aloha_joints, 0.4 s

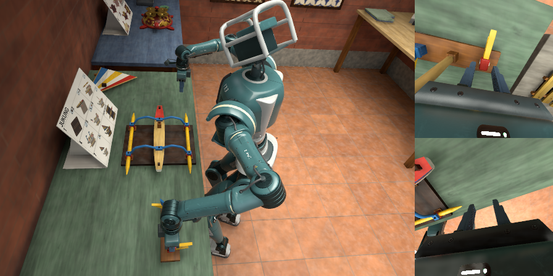R joints 80 54 -82 111 -96 92 -142, 429 -231 139, 0 -1 -100, 31 -95 1, 40. L joints 72 131 -103 116 -91 61 -169, 117 566 71, 0 0 -100, -45 89 0, 36. Torso joints 396. Base. Camera -71 985 1062, 18 -69 -70, -94 -34 9
[1.249, 2.278, -1.792, 2.026, -1.581, 1.067, -2.951, 0.33, 1.398, 0.942, -1.434, 1.931, -1.668, 1.611, -2.472, 0.36, 0.396, 0.000, 0.000, 0.000]

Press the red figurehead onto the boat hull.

[1.262, 2.230, -1.880, 1.997, -1.623, 0.992, -2.926, 0.42, 1.397, 0.942, -1.434, 1.932, -1.669, 1.610, -2.472, 0.36, 0.396, 0.000, 0.000, 0.000]
